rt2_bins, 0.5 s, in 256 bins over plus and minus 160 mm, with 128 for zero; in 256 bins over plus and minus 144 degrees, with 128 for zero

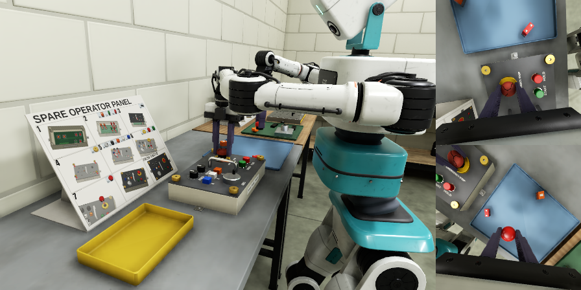R 303 -352 143, 0 0 -100, 26 -96 0, 38. L 432 -127 86, 0 0 -100, -96 28 0, 38. Base. Camera 336 829 407, 11 -95 -30, -99 -13 3

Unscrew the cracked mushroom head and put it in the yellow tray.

0 128 128 128 128 128 128 254 128 128 128 128 128 181 254 128 128 128
